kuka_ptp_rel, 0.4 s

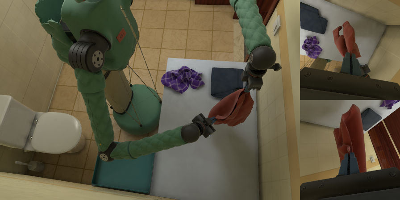R joints 13 39 -8 119 70 -72 -23, 715 -259 384, 44 66 -60, -81 59 5, 3. L joints 88 14 -77 87 88 -95 -93, 809 -145 588, 3 -13 -99, 26 -96 13, 3. Torso joints 948. Base. Camera 645 -665 1547, -23 33 -92, 94 33 -11

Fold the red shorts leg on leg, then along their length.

R: PTP_REL {A1 -5.06, A2 3.31, A3 5.15, A4 6.15, A5 -5.43, A6 -0.47, A7 7.86}
R: GRIP(0.0)
L: PTP_REL {A1 -1.74, A2 -2.84, A3 0.87, A4 -3.70, A5 -1.87, A6 4.49, A7 -2.19}
L: GRIP(0.0)
